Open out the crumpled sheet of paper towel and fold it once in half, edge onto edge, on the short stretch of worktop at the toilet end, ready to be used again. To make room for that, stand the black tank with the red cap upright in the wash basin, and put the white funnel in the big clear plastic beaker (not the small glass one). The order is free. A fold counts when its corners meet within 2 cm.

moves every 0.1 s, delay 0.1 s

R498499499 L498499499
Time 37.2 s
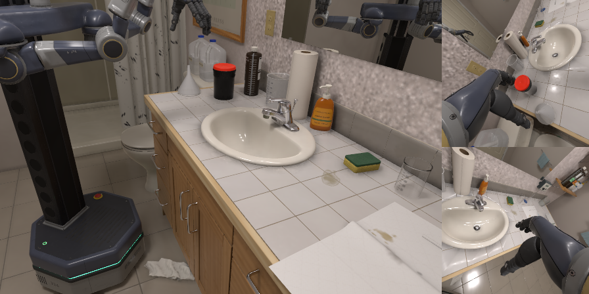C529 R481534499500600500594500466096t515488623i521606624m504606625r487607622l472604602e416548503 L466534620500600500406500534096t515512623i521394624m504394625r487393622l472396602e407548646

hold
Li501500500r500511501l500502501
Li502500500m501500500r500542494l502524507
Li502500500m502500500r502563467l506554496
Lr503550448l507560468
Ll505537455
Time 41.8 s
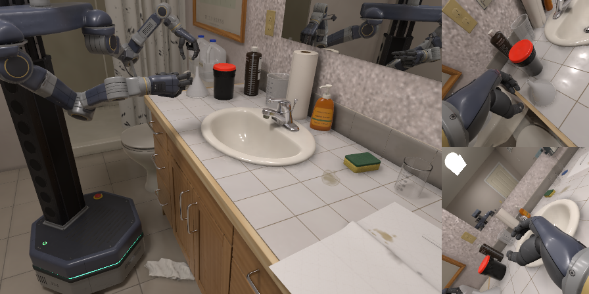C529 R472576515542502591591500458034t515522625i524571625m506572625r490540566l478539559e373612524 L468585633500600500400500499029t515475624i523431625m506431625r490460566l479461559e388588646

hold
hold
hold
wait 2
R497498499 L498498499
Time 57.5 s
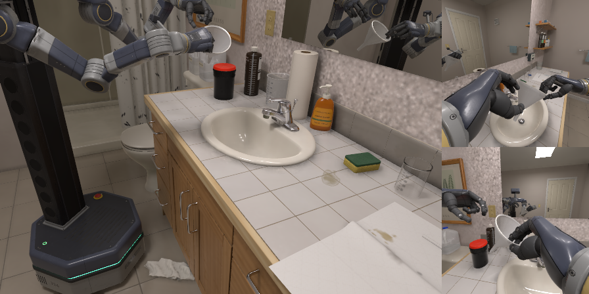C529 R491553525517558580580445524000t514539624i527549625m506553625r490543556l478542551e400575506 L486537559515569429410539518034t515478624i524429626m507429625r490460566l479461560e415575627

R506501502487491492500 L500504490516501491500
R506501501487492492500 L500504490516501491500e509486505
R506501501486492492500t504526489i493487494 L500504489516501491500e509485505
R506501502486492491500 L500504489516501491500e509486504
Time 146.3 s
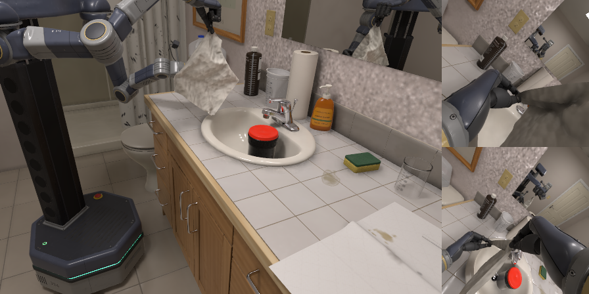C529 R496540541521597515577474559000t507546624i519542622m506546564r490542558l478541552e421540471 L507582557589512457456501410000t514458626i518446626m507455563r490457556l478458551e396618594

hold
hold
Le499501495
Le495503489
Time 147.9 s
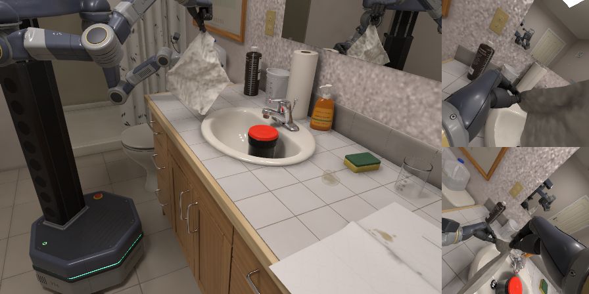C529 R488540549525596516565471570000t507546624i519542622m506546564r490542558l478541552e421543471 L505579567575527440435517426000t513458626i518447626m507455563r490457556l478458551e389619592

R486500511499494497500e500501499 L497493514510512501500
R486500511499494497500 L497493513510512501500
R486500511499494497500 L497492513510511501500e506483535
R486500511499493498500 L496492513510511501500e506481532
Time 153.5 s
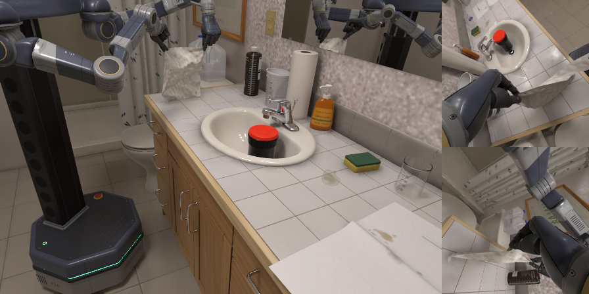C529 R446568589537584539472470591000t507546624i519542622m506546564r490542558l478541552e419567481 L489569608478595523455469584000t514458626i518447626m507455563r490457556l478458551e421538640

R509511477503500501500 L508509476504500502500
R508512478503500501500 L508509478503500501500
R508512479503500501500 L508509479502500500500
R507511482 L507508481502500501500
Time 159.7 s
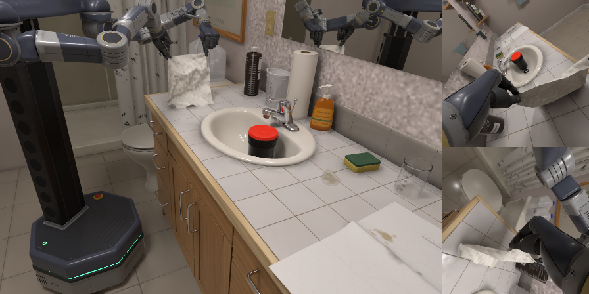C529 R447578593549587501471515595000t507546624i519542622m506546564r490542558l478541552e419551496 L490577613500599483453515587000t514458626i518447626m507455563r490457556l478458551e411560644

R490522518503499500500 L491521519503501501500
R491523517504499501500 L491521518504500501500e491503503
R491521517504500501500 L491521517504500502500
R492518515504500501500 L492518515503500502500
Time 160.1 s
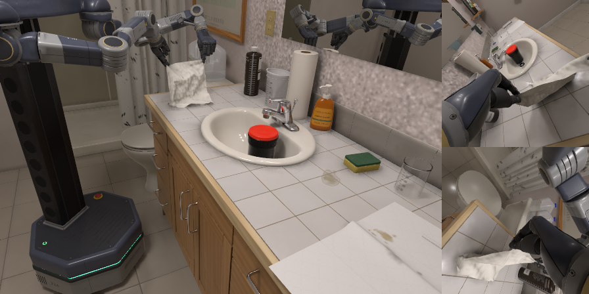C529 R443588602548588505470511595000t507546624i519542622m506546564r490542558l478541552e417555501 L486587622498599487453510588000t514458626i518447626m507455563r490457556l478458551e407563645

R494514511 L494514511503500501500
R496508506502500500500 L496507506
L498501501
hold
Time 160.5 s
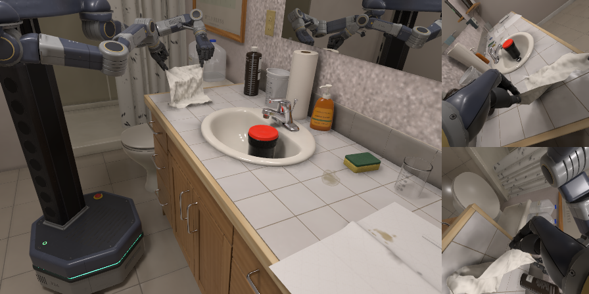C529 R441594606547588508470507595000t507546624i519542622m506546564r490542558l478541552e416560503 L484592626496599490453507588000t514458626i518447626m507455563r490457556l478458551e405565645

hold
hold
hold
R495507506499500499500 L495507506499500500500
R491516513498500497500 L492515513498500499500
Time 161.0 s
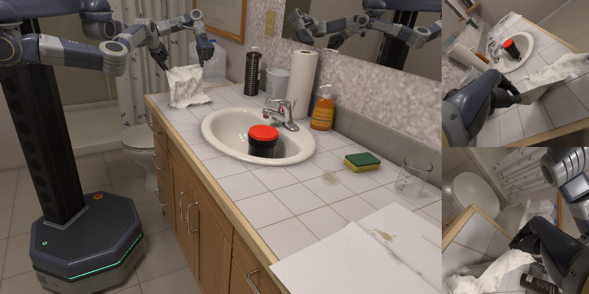C529 R441593606547588508470507595000t507546624i519542622m506546564r490542558l478541552e416560503 L484592626496599490453507588000t514458626i518447626m507455563r490457556l478458551e405565645

R488522517498500496500 L489521519497500499500
R488523519498500496500 L489523520497500498500
R489525518498499496500 L489525518498500498500e492511499
R489526516499499497500 L490526516498500499500e493508499
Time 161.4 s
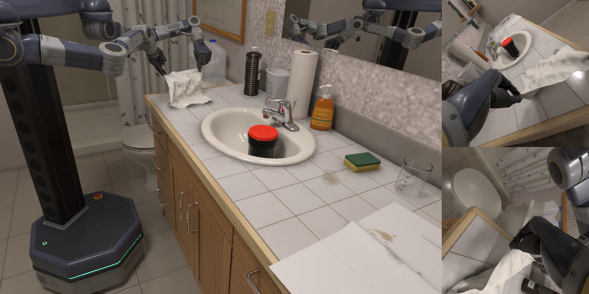C529 R437602613551586505471512595000t507546624i519542622m506546564r490542558l478541552e412562510 L481601633498599486453511588000t514458626i518447626m507455563r490457556l478458551e401570645

R490527515499500497500 L491526515498500499500
R491527514499500497500 L491526514
R492523511499500497500 L492523512499500499500
R494517508e492501511 L494517509
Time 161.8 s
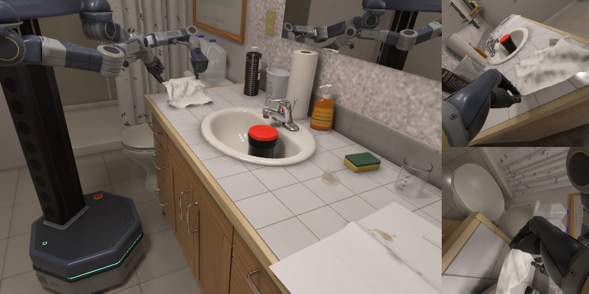C529 R434615620555584504471515594000t507547624i519542622m506546564r490542558l478541552e407566518 L477613640499599484454514587000t514458626i518447626m507455563r490457556l478458551e399574644

R496509503e496499507 L496508504
R498501500 L498502500500500500500
R498499499500499500500
R499499499
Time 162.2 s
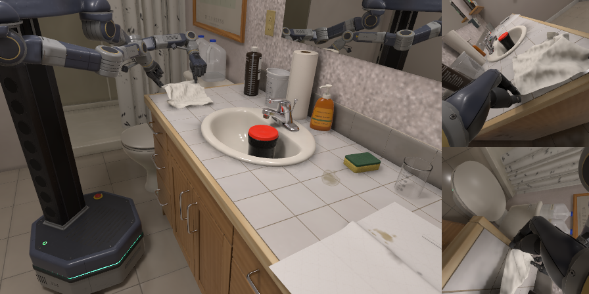C529 R432619623556583503471516594000t507547624i519542622m506546564r490542558l478541552e405566520 L476618643500598483454515587000t514458626i518447626m507455563r490457556l478458551e398576643

hold
Rm500499501
Rt508501500i498506502m500500502r500499502l501500502
Rt508489501i498517503m500499505l501499504
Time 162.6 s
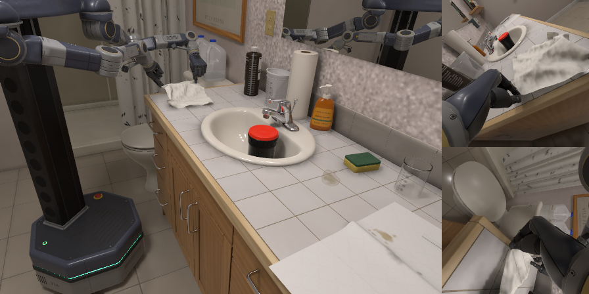C529 R432619623556583503470516594000t507547624i519542622m506546564r490542558l478541553e405566520 L476618643500598483454515587000t514458626i518447626m507455563r490457556l478458551e398576643

Rt508481501i496525503m500497509r500497504l501498505
Rt509479501i496527504m500498505r500498504l500499504
Rt510479500i496526503m500499505r500498503l500499503
Rt502493500i499507501r500500502
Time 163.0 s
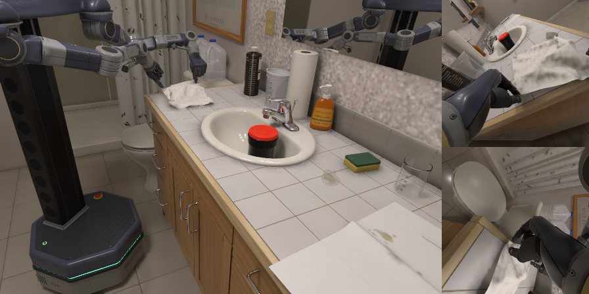C529 R432619623556583504470516594011t515529624i515566625m506544571r490539563l479539558e405566520 L476618643500598483454515587000t514458626i518447626m507455563r490457556l478458551e398576643

Rt500499500i500499500r500500502l500500501
R497498499t499502501
R493490499t499502500r500501501 L498501500497500499500
R490482498500501500500r500501501 L498503501495500497500
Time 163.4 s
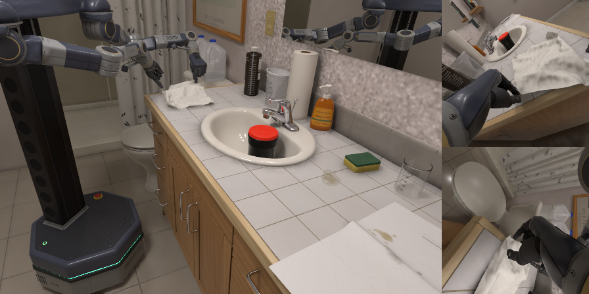C529 R432619623556583503470516594016t515525624i515568625m506543574r490539565l478539559e405566520 L476618643500598482454516587000t514458626i518447626m507455563r490457556l478458551e398576643

R489479492501503502500 L498505501494500497500
R491479484502506506500 L498505501494500497500
R497482475503510509500 L498505501494500496500
R501486469504513511500 L497505501494500496500
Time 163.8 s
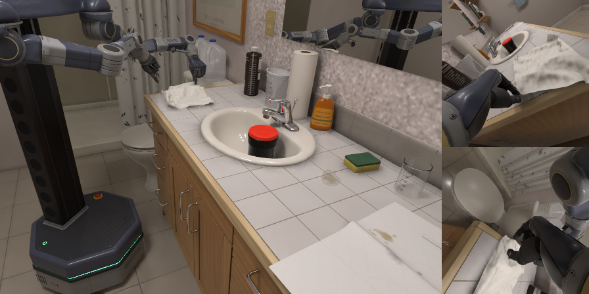C529 R428610618551586502476512596014t515526624i515568625m506543574r490540566l478539559e408564516 L475621643505596473455526585000t514458626i518447626m507455563r490457556l478458551e399578642

R502488467504514513500 L497505501495500497500
R502488467503513513500e511502472 L498503501496500498500
R502488467503513512500e509503472
R503488467504514512500e507505472 L499499500
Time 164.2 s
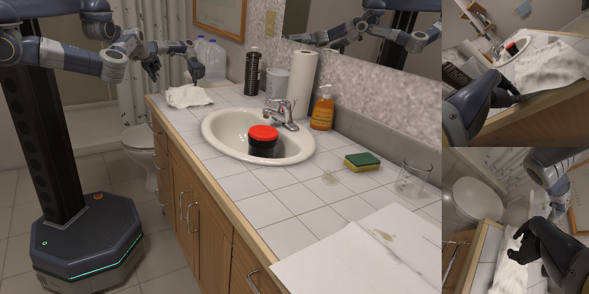C529 R429605603534594498494504600014t515526624i515568625m506543574r490540566l478539559e414566503 L475623644509594466456534583000t514458626i518447626m507455563r490457556l478458551e400580641

R506490467504514512500e506504472
R510492468503514511500e504504475
R515493470502515510500
R518494471502516510500
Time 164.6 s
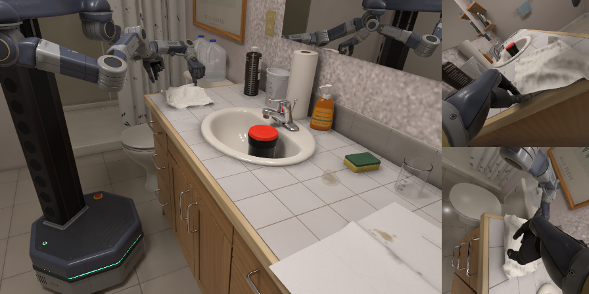C529 R433601589516599498516499599014t515526624i515568625m506543574r490540566l478539559e417568490 L475623644509594466456534583000t514458626i518447626m507455563r490457556l478458551e401579641

R518496473502515509500
R516496475502513508500
R512496481502510506500
R508497487501507504500
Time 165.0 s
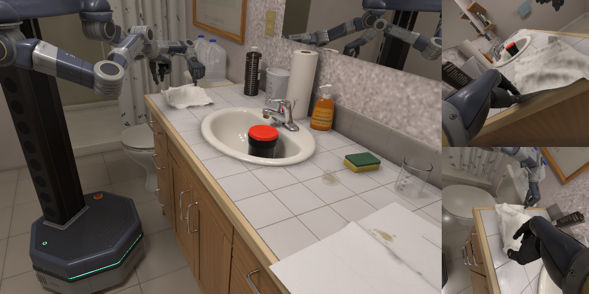C529 R440599578502600499537500593014t515526624i515568625m506543574r490540566l478539559e418571481 L475623644509594466456534583000t514458626i518447626m507455563r490457556l478458551e401579641

R503499493500504502500
hold
hold
Ri500501500
Rt515505500i500511501m499500505r500500501
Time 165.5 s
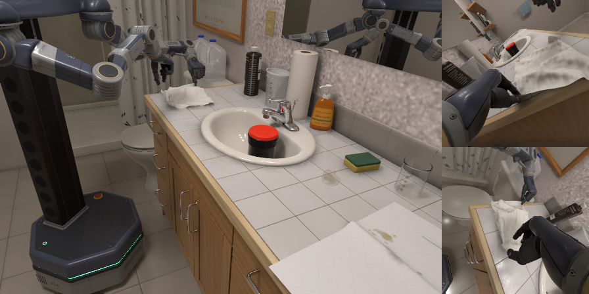C529 R442599576500600500542500591014t515526624i515568625m506543574r490540566l478539559e417571479 L475623644509594466456534583000t514458626i518447626m507455563r490457556l478458551e401579641

Rt540524492i499536497m498511532r499500517l500499506
Rt549544477i503558484m496554551r496527548l497508530
Rt534557461i509555477m497597528r493578546l487542544
Rt501557456i509536478m500596493r493597514l480575523
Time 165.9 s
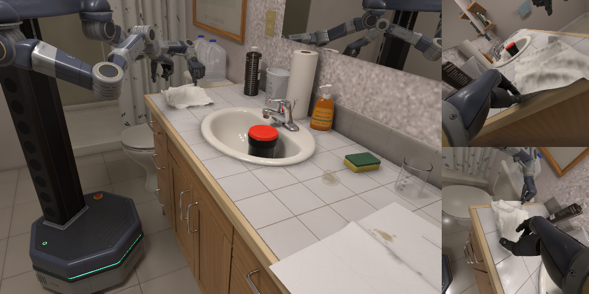C529 R442599576500600500542500591018t555548617i515604622m504557610r489542589l480539570e417571479 L475623644509594466456534583000t514458626i518447626m507455563r490457556l478458551e401579641

Rt489536471i508517486m502556476r496575483l482569497
Rt489516487i505507493l495542481
Rt493504498i503504495m501504495r500511490l501513490
R499501500t496501501m500502498l501506494
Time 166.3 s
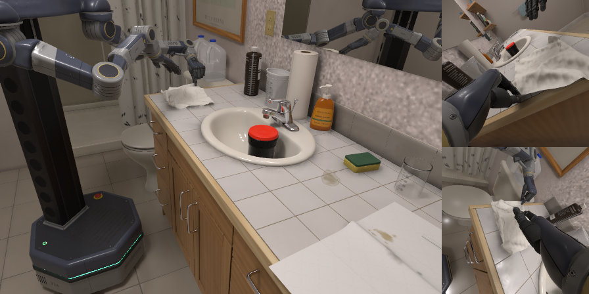C529 R442599576500600500542500591029t559602574i526641599m504652604r482642601l459617591e417571479 L475623644509594466456534583000t514458626i518447626m507455563r490457556l478458551e401579641

R501510502500499499500l500503497
R503521504499499498500
R505532505499498498500t500501499e496510503
R507539507499497498500e495512505
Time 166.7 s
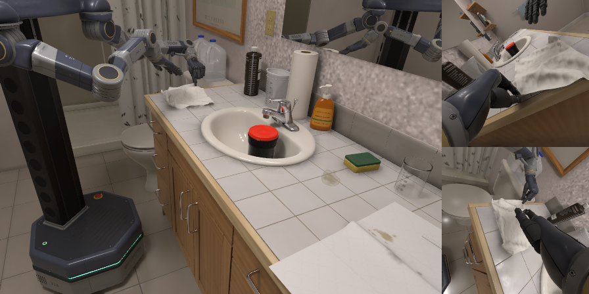C529 R443604577501600499541501591030t555603575i527643596m504654602r482645598l460623585e417573480 L475623644509594466456534583000t514458626i518447626m507455563r490457556l478458551e401579641

R507541507499497497500e494514507
R506540505e493515506
R503536501500499498500t501500500e492515502
R500531495e492515498
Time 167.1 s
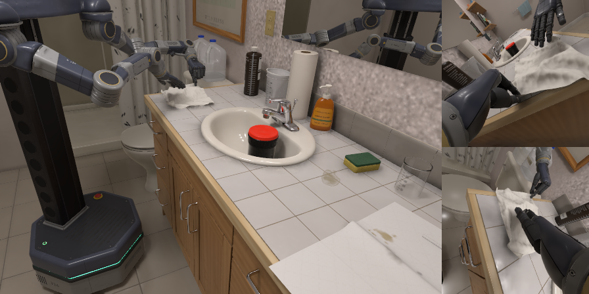C529 R446622580504600498537501593030t556604574i527643596m504654602r482645598l460623585e414579482 L475623644509594466456534583000t514458626i518447626m507455563r490457556l478458551e401580641

R497522487t499500500e493513488
R495513480502500499500t497501500e493512480
R494506476t496501500
R494503474502500499500t499500500
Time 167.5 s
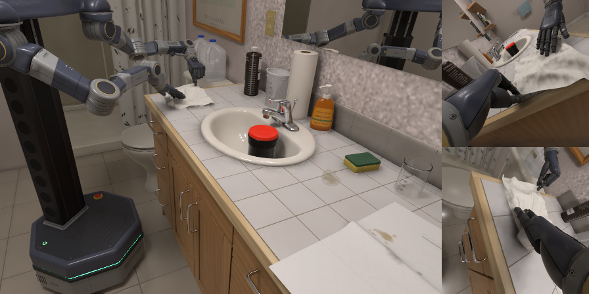C529 R446632575505600499537499593030t556604574i527643596m504654602r482645598l460623585e411585477 L475623644509594466456534583000t514458626i518447626m507455563r490457556l478458551e401579641

R494501474
R493501476502500500500
R493501476502500499500t501500500
R494502476502500499500
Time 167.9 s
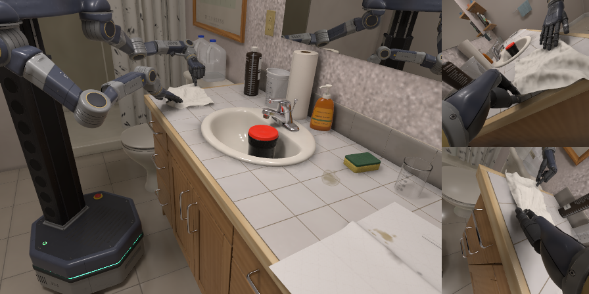C529 R444633564506600502537496593030t555604574i527643596m504654602r482645598l460623585e406590465 L475623644509594466456534583000t514458626i518447626m507455563r490457556l478458551e401579641

R494502476e488506479
R493501477502500500500e488505479
R493501477502500499500
R494500477502500499500
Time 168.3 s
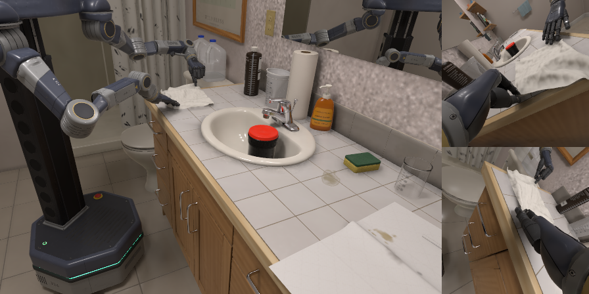C529 R442634554508600505537493593029t555604574i527643596m504654602r482645598l460623585e400594455 L475623644509594466456534583000t514458626i518447626m507455563r490457556l478458551e401579641

R495492481
R497483489501500500500
R500476503
R503474517500500499500
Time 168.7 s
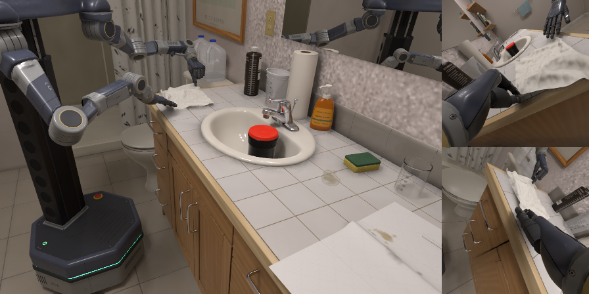C529 R440631546509599508537490592029t555604574i527643596m504654602r482645598l460623585e395596448 L475623644509594466456534583000t514458626i518447626m507455563r490457556l478458551e401579641

R506484532500501499500
R508495541501502499500e523490533
R508500544502502498500e519491535
R508500540e514493534
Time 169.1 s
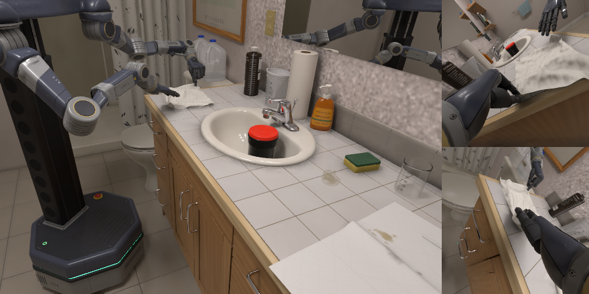C529 R443624559510599508538489592029t555604574i527643596m504654602r482645598l460623585e404591458 L475623644509594466456534583000t514458626i518447626m507455563r490457556l478458551e401579641

R505501530501501498500e510494527 L498499499
R503501521
R501500510501501499500
R500499502
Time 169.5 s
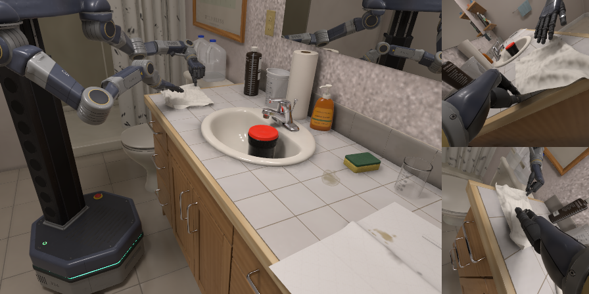C529 R446625573512599509539487591029t555604574i527643596m504654602r482645598l460623585e409588470 L475623644509594466456534583000t514458626i518447626m507455563r490457556l478458551e401579641

hold
hold
R499508501
R499516503502500499500
